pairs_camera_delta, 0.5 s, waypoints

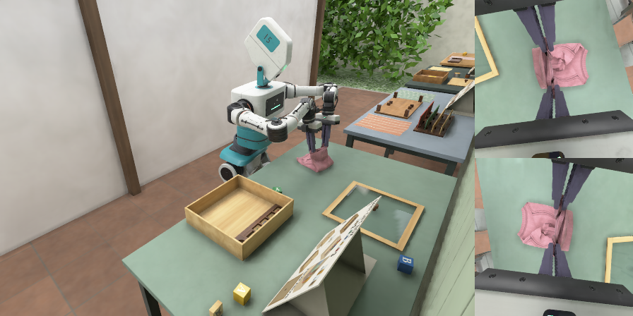R 407 -46 1501, 22 87 44, 59 24 -77, 6. L 495 -80 1558, 1 96 30, -59 -24 77, 6. Base. Camera 801, -3 -88 -48

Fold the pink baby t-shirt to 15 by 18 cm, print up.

R: position x=-24 y=+14 z=+48 rotation rx=-0.8 ry=+0.4 rz=-0.6 grip=+2 | L: position x=-24 y=+14 z=+48 rotation rx=-1.0 ry=+0.4 rz=-0.8 grip=+1 | base forward=+0 left=+0 turn_left=+0.0
